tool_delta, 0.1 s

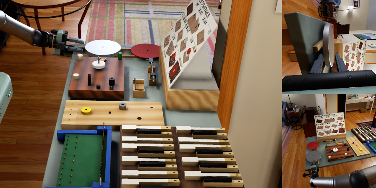R -249 881 1904, 99 16 2, 16 -99 1, 33. Base. Camera 1673, 2 51 86, 100 -5 0

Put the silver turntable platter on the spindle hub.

R500500500500500500495 B500500500
